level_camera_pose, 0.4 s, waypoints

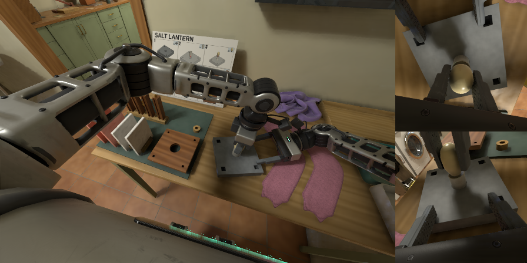R 215 426 245, -92 39 -5, -5 0 100, 80. L 145 390 242, 0 100 0, -43 0 -90, 32. Base. Head 14 52. Camera 470, 0 79 62, 100 0 0
R554607311408539495495500600080 L536597310500600500457500410032 B500500500 E500500

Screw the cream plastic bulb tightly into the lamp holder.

R554608311409540495495500600081 L536597310500600500456500410050
